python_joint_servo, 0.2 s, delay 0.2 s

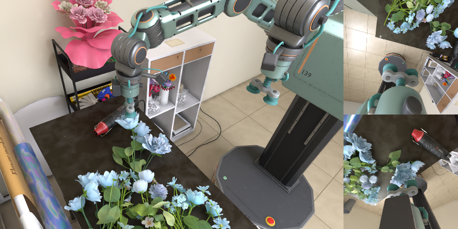R joints 117 2 -13 52 -25 -64 43, 712 -292 213, 0 0 -100, -47 -88 0, 40. L joints 146 -10 44 78 42 -65 3, 529 -18 377, 0 0 -100, 0 -100 0, 40. Torso joints 594. Camera 996 170 696, -52 -52 -67, -77 63 11
right.servo_j([2.048, 0.031, -0.226, 0.899, -0.443, -1.115, 0.756])
right.gripper.move(0.040)
left.servo_j([2.557, -0.168, 0.762, 1.361, 0.730, -1.136, 0.051])
left.gripper.move(0.040)
torso.move(0.594)

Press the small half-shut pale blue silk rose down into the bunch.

right.servo_j([2.014, 0.035, -0.260, 0.950, -0.442, -1.028, 0.727])
